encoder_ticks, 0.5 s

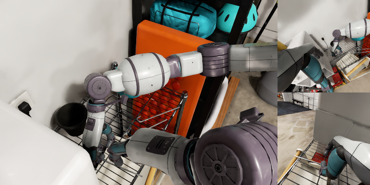R joints 81 -5 -69 54 93 -74 -37, 673 304 70, -28 -3 -96, -4 100 -2, 12, tips 24 35 133, 26 80 135, 8 54 93. L joints 19 79 29 137 81 -95 41, 448 401 389, 0 0 -100, -100 0 0, 119, tips 21 14 152, 30 -130 154, 6 -130 154. Torso joints 540. Camera 376 579 857, 33 -56 -76, -86 -51 0
2968,1996,1258,2658,3109,1202,1624,12,24,35,133,26,80,135,8,54,93,2261,2948,2378,3606,2973,970,2514,119,21,14,152,30,-130,154,6,-130,154,540

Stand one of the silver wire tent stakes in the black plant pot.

2985,1961,1138,2548,3251,1239,1483,12,24,35,134,26,81,135,8,54,93,2262,2945,2381,3606,2974,968,2514,119,21,14,152,30,-130,154,6,-130,154,539
